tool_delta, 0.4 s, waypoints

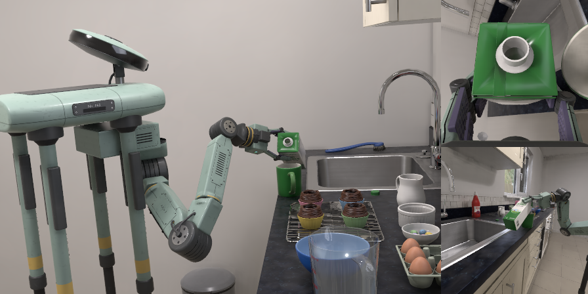R 192 342 1759, 82 35 46, -12 88 -46, 66. Camera 485, -1 18 98, 100 7 0

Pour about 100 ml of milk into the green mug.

R501498499501500501490
